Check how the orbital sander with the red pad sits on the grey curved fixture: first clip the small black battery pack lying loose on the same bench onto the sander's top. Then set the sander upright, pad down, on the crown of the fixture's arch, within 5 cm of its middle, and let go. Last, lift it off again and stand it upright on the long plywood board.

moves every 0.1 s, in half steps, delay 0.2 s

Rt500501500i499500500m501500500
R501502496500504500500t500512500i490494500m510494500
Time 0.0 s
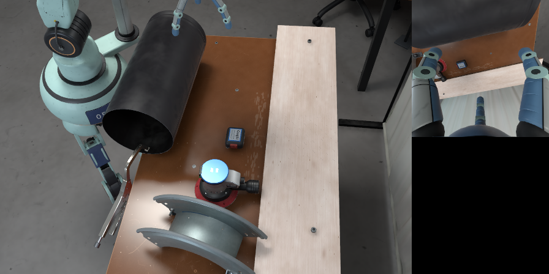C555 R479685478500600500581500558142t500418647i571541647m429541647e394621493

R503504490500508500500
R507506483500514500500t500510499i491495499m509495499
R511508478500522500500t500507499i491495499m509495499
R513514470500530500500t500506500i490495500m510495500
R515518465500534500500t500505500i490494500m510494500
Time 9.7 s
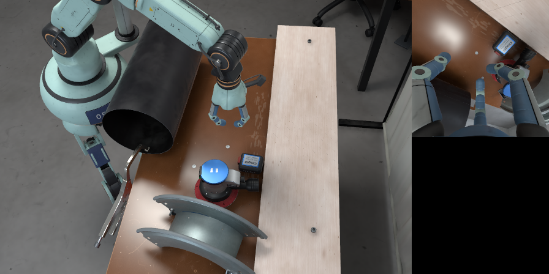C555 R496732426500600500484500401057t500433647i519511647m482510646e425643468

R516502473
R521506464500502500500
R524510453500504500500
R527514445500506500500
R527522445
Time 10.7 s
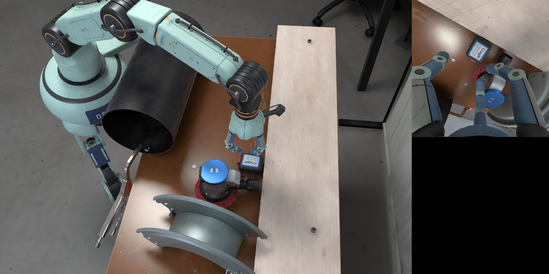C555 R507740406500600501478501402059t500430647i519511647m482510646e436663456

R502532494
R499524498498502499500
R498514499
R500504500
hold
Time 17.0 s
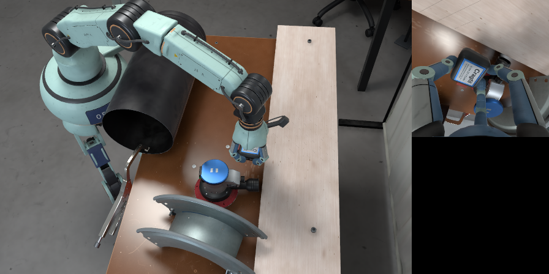C555 R509745403500600500476500403048t500446647i516512647m483512647e439669454

R494474500502464501500
R494474500500464500500
R494474500500462500500
R494474498500462500500
R493476496500464500500
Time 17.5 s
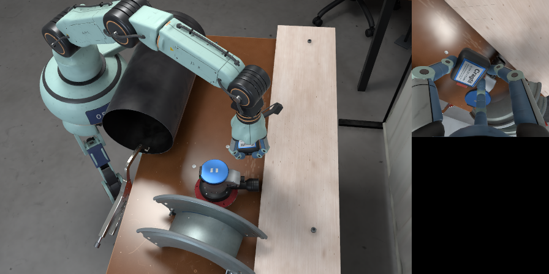C555 R507738403500600500506500400048t500446647i516512647m483512647e438666454

R490476497502464501500
R486476498502464501500
R485478495500462500500
R481482492500462500500
R480484490500464500500
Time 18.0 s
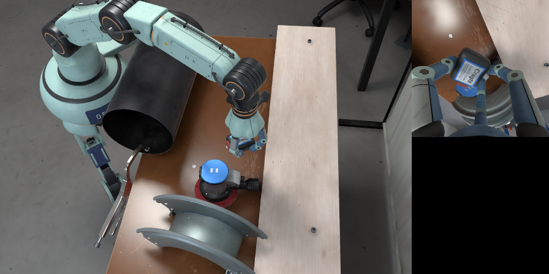C555 R505732403500600500537501407048t500446647i516512647m483512647e436663454

R479488487500464500500
R479492487500462500500
R479494487500464500500
R476494489502464501500
R477498487501462502500
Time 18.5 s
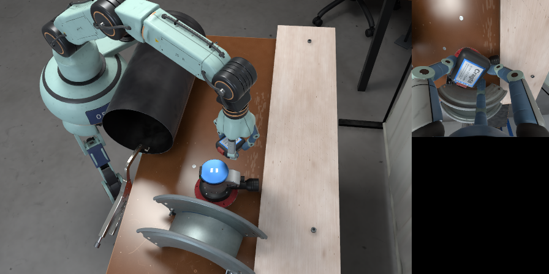C555 R499728399500600500570500429048t500446647i516512647m483512647e432659454

R479502486499462502500
R482504484500464500500
R482506484500464500500
R480508484500464500500
R483510487500464500500
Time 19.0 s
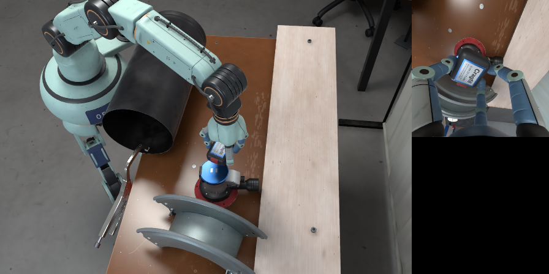C555 R493729395500600500590500457048t500446647i516512647m483512647e429657453

R486512490500468500500
R491512489500474500500
R494510492500480500500
R497506495500486500500
R500502500
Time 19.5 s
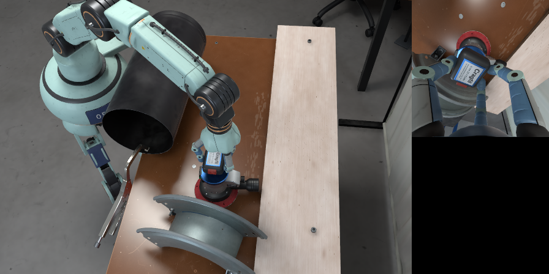C555 R490732392500600500599500486048t500446647i516512647m483512647e427657451

hold
hold
hold
R498502499
R496506499
R496508499
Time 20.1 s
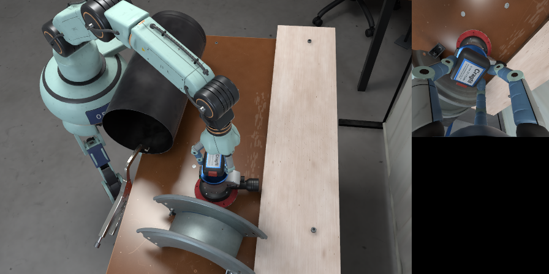C555 R490733392500600500599500490048t500446647i516512647m483512647e427657451

R498510499
R500510500
R502508499
R502506501
R500508500
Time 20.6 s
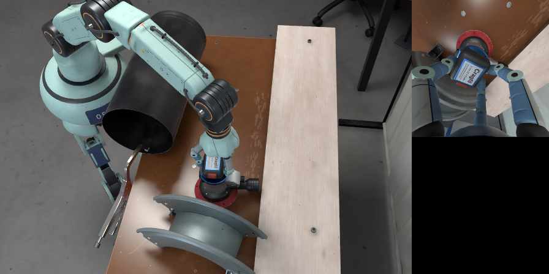C555 R489735391500600500599500490048t500446647i516512647m483512647e427657450

R500506500
R500504500
R499504502
R499504502
R500504500
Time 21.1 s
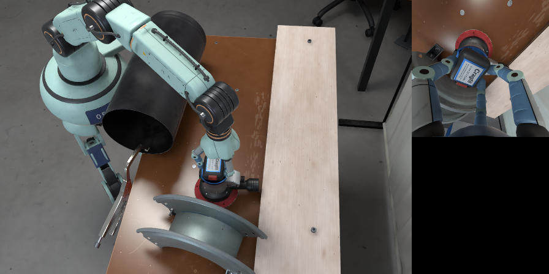C555 R489737391500600500599500490048t500446647i516512647m483512647e427658450

R498506499
R500498500
R500498500
hold
hold
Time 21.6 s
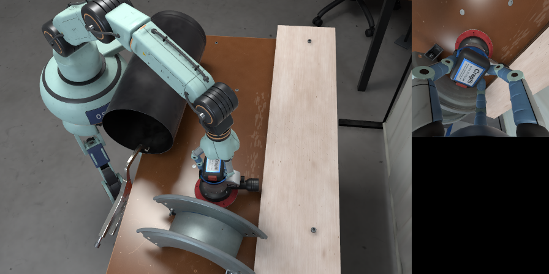C555 R489738391500600500599500490048t500446647i516512647m483512647e427658450

hold
hold
R499500502
R500502500
R500504500
R500506500
R500508500
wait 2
R500504500
R500502500
R500500500
R500498500
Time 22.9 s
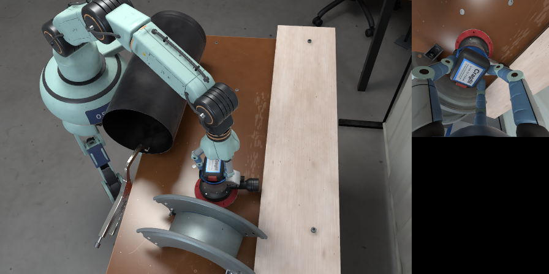C555 R489738391500600500599500490048t500445647i516512647m483512647e427658450

R499496502
hold
R499496502
R500494500
hold
hold
R499496502499498502500
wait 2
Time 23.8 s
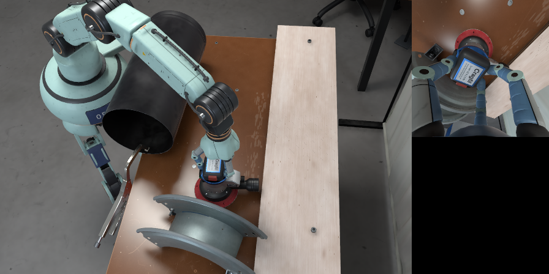C555 R489738391500600500599500490048t500445647i516512647m483512647e427658450

Rt500494500i505503500m495503500
Rt500489499i506504501
Rt500486498i507504501m496502499
Rt500488498i507504501m495503499
Rt500495500i507503501m494503500
Ri507502500m493503500
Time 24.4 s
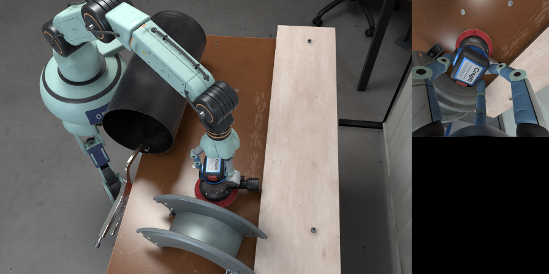C555 R489737391500600500600500491061t500436646i521515648m479514647e427658450

Rt500500502i507502500m492503501
Rt500499501i507502500m493503500
Rt500498501i507503500m493503500
Rt500496500i507503500m493503500
Rt500496500i506503500m493503500
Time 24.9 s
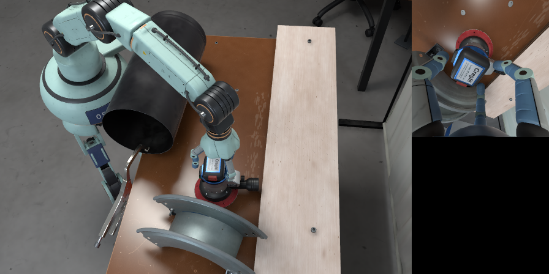C555 R489737391500600500600500491079t500430647i531519648m470518647e427658450

Rt500495499i506503499
Rt500495499i509505498
R500498500i509505499
R500496500
R500492500
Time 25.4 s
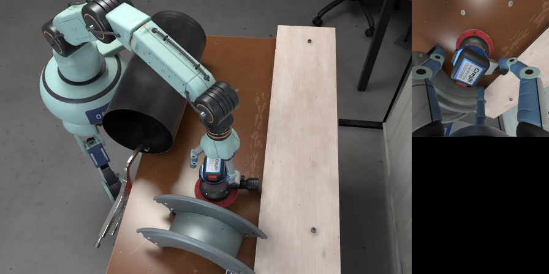C555 R489737391500600500600500491096t500423647i541523647m462522647e427658450

R500488500500502500500
R498484499501506498500
R496482499503512497500
R496482499506524495500t500501500
R497482497507532492500
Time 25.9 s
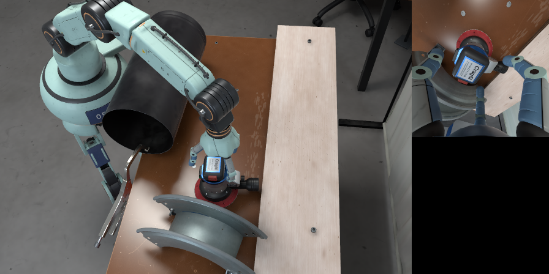C555 R489735391500600500599500489102t500421646i547527647m461522647e427657450

R495482496507534492500
R494482498507534492500
R494482498507536492500
R492482498507536492500
R490484497507534492500
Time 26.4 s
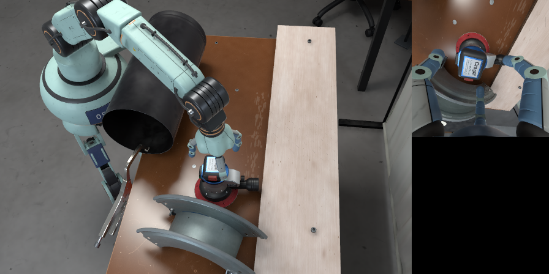C555 R488730391507600505592495462102t500422646i547527647m461522647e424655450

R489486495507534492500
R487488494507534490500
R483492493507534490500
R481498492507534492500
R483506495507534492500
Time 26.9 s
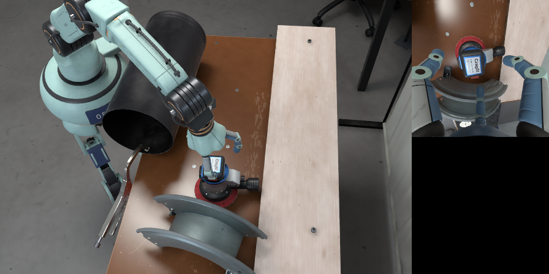C555 R486726390518598507574491433102t500422646i547527647m461522647e418650450

R488510497507536492500
R493514496507534492500
R495518496507534492500
R497518497507536492500
R496518499507536492500
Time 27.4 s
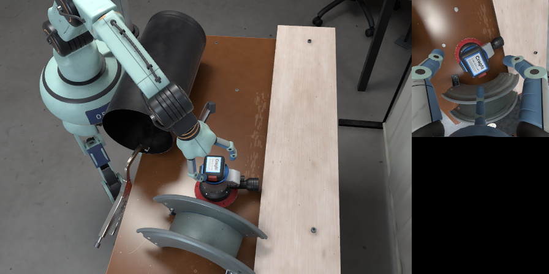C555 R482727388528596506547491412102t500422646i547527647m461522647e413646451

R496520501507534492500
R498520499507534492500
R498518499507534492500
R498518499507534492500
R498518501507534492500
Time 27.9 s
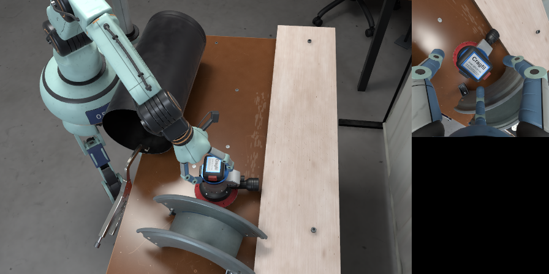C555 R482732388537593501515495401102t500422646i547527647m461522647e411643453

R500520500504524493500
R502520501501512496500
R502520501
R502518501
R502520501
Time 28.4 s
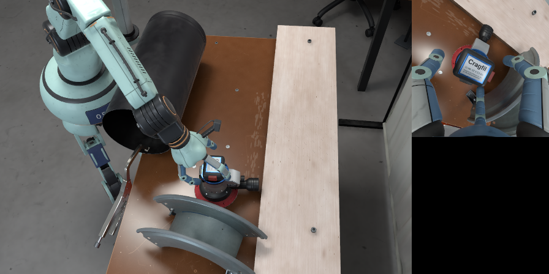C555 R482737388542591496491500400102t500422646i547527647m461522647e410642453

R502520499
R501518498
R501518498
R502520501
R502518499
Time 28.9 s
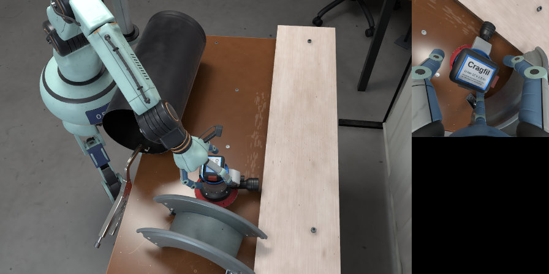C555 R482743388542591496490500400102t500422646i547527647m461522647e411644452

R502512499
R500504500
hold
hold
hold
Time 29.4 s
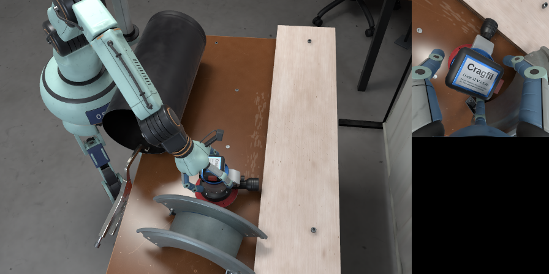C555 R483746387542591496490500400102t500422646i547527647m461522647e412646451

R501504498
R501510498
R502512501
R502510501
R500510500
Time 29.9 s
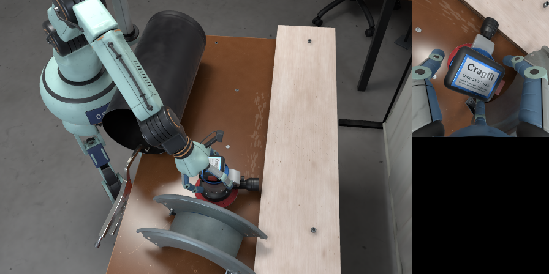C555 R483748387542591496490500400102t500422646i547527647m461522647e412646450

R500508500
R500508500
Rt500499500
Rt500496500
hold
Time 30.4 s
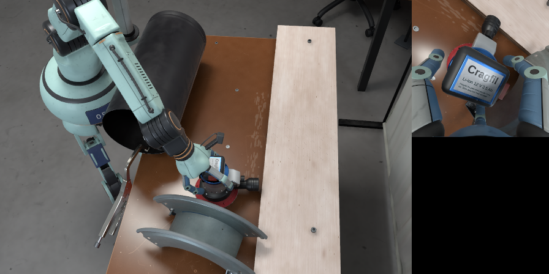C555 R483750387542591496490500400102t500422646i547527647m461522647e413647450

Rt500496500
Rt500496499
R500502500501500498500
R500500500501500496500t500501499
R499500502500500494500t500504499
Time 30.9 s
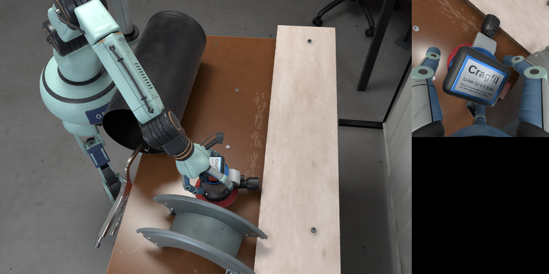C555 R483750388542591496491500400107t500415645i547527647m461522647e413647450

R499500502498500493500t500504499
R499498502499500496500t500507501
Rt500505502
Rt500503502
Rt500500501
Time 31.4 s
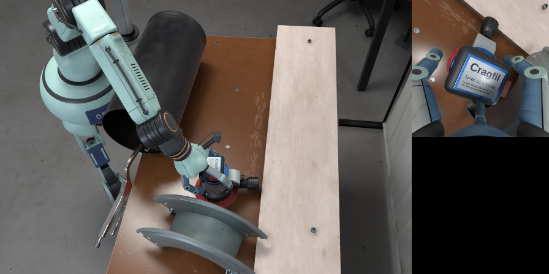C555 R483750388546589496490500400102t500422645i547527647m461522647e412646450

hold
Rt500517503i487492500m509495501
Rt500521504
Rt500519502i487493499m510495500
Rt500515500i491495499m510494499
Rt500514499i488494499m509495499
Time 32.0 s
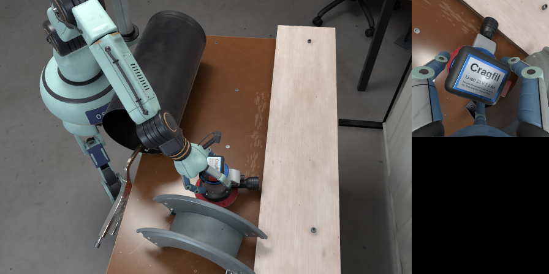C555 R483749388546589496491500400082t500436649i539522647m467519648e412646450

Rt500515498i488493498
Rt500516497m510494498
Rt500516497m511493498
Rt500517497m510491497
Rt500519496m509487496
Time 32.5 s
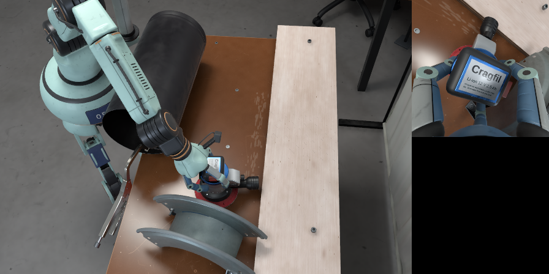C555 R483750388546589495491500400064t500450648i533521647m474517648e412646450

hold
hold
hold
hold
hold
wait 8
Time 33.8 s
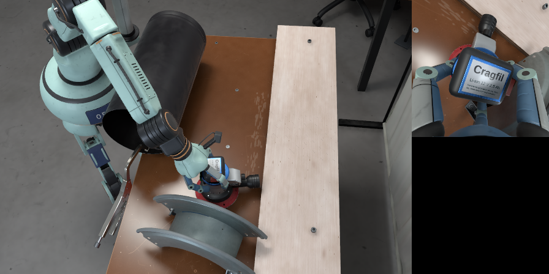C555 R483750388546589495491499400060t500453647i531522647m477518648e412646450

Rt500514499i495490499m503490497
Rt500520498i493486498m504485496
Rt500521496i493483497m506483495
Rt500524495i492482496m508482495
R500498500t500525494m508482494
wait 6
R499496502
hold
hold
R499492502
R499490502
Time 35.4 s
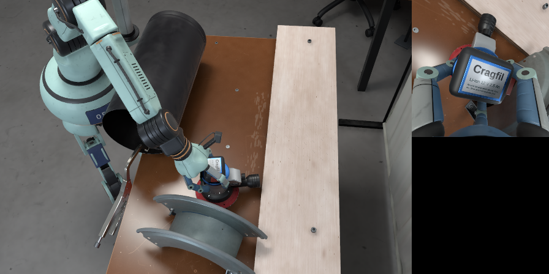C555 R483750388546589495491499400060t500454647i532520647m477518647e412646450

R499486502
R500482500
R498478499
R498478499
R496472501
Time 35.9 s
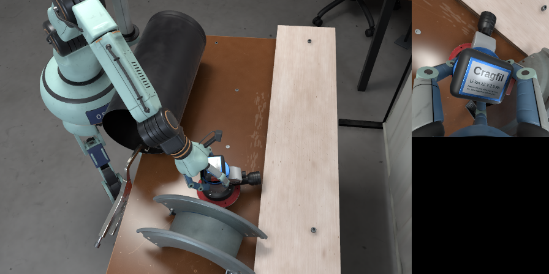C555 R483748388546589495491500400059t500454647i532521648m476516647e412646450

R496474501501500496500
R498476501
R498482501
R498484501
R498488501
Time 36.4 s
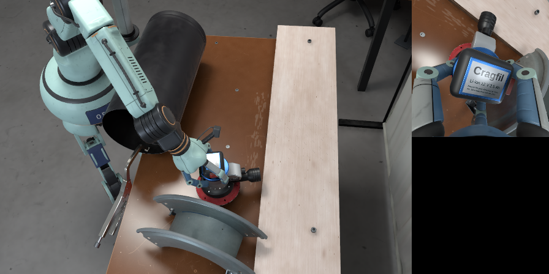C555 R483744388547588495490500400059t500454647i532521648m476516647e410644452

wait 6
R498494501
hold
hold
hold
R498486501
R498480501502504499500
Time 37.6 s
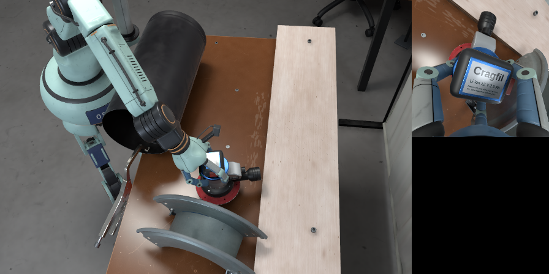C555 R483743388547588495490500400059t500454647i532521648m476516647e410643452

R498470501502506501500
R498464501500506500500
R498456501500508500500
R498450501500512500500
R498448501501512498500
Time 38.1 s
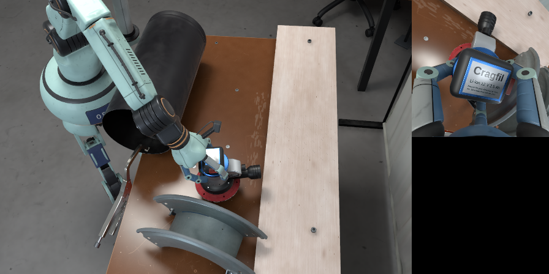C555 R483737388546589494486500401059t500454647i532521648m476516647e409641454

R498448501501512498500
R498450501502510501500
R498450499502510501500
R497450497500512500500
R496448499500510500500
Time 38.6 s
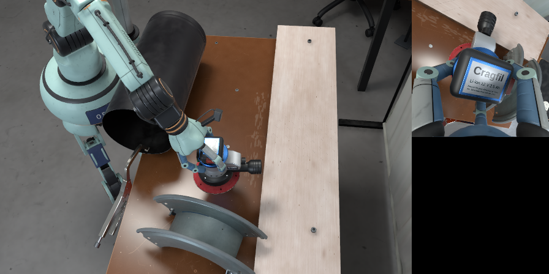C555 R483725388544589489476500403059t500454647i532521648m476516647e407637459

R497448497501510498500
R498450493501512498500
R495450488500512500500
R492452483500510500500
R490458478500510500500
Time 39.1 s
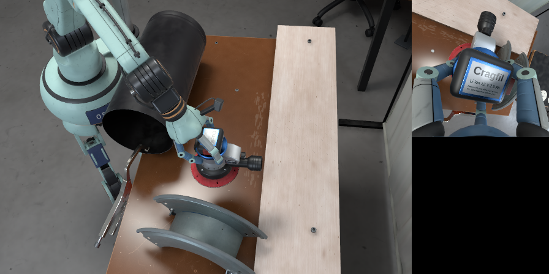C555 R482713386542589484465500406059t500454647i532521648m476516647e405634462

R487464473500512500500
R486472469501512498500
R485478464501510498500
R482482461500510500500
R483484459500512500500
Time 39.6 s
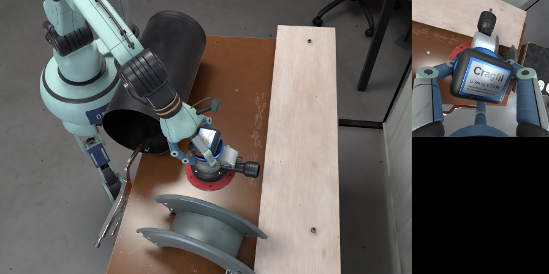C555 R480705379539590481456500410059t500454647i532521648m476516647e404635461

R485488460500512500500
R482492461500510500500
R483496459498510499500
R484498462498512499500
R484500462500512500500
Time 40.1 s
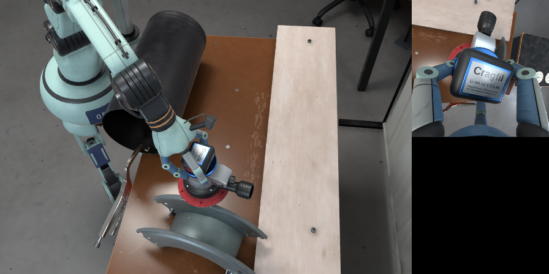C555 R475704367536590477447499415059t500454647i532521648m476516647e405639455

R482500461501510498500
R484502464499510498500
R483506466498512499500
R488508471500510500500
R490508478500508500500
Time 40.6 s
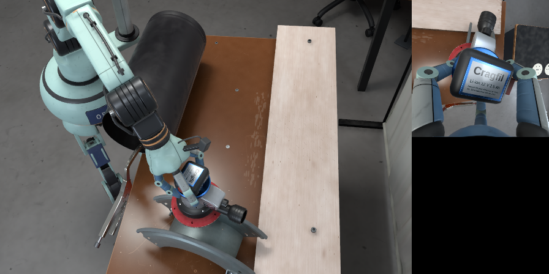C555 R471706356533590473439499421059t500454647i533521648m476516647e407644449

R493506488498506499500
R495504496499504498500
R498500501
hold
hold
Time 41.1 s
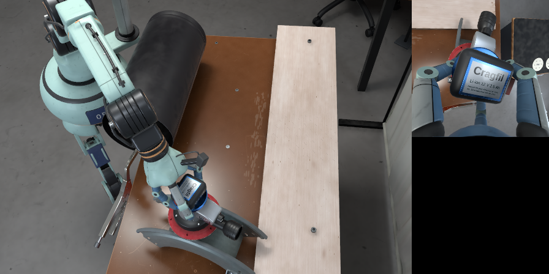C555 R470710351531591471434499425059t500454647i532521648m476516647e407648445

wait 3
R498494501
R498498501
R498500501
R498500501
R498502501
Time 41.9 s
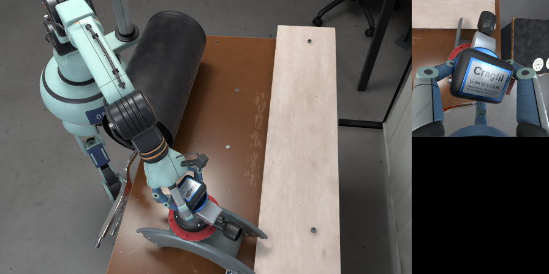C555 R470711351531591471434499425059t500454647i533521648m476516647e407648445

R497502503
R497500503
R498498501
R498496501
R498496501
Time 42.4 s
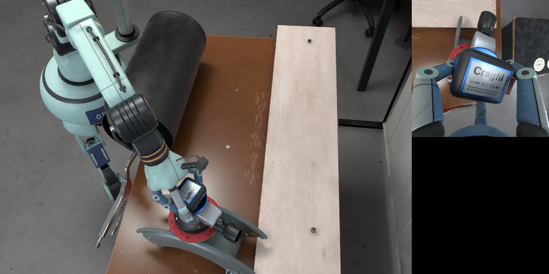C555 R470713351531591471434499425059t500454647i533521648m476516647e407648445

R498496501
R498498501
R499498504
R499498504
R497498503
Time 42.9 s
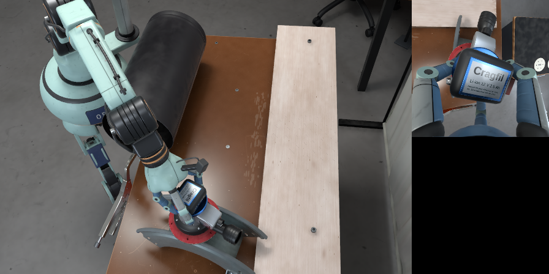C555 R469715351531591471434499425059t500454647i533521648m476516647e407648445

R497498503
R499500502
R499502502
hold
hold
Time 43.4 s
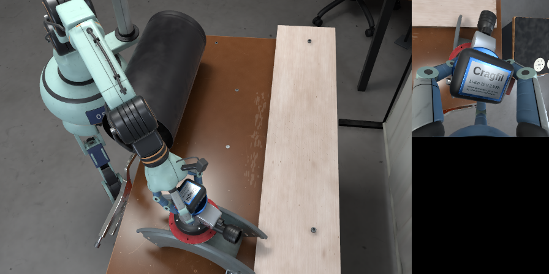C555 R469715351531590470434498425059t500454647i533520648m477516647e407648445

Rt500500499i508504500m493503500
Rt500479498i514509501m490506500
Rt500479498i515509500
R501506498499500502500t500479497i515509499m489507500
Rt500489499i508504498m489505500
Rt500496501i503501499m492503500
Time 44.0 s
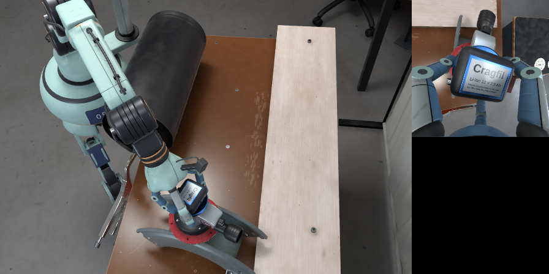C555 R469715351531590471434499425084t500439646i545527648m469520647e407648445

Rt500500502i499499500m496500500
Rt500503502i498499500
Rt500502501
Rt500502500
hold
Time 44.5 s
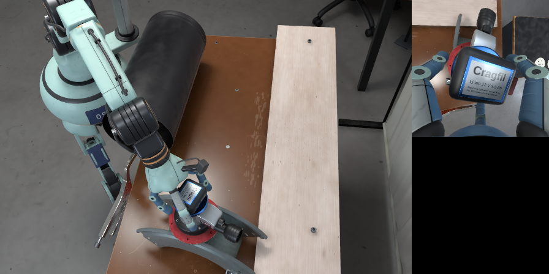C555 R469716351531590470434498425100t500431647i550530647m459524647e408648445

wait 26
Rt500524501i486491500m510494500
Rt500525501
Rt500524500i487492500m510494501
Rt500512499i488493500m509494500
Rt500517496i489494499m510494499
Rt500521496i488493499
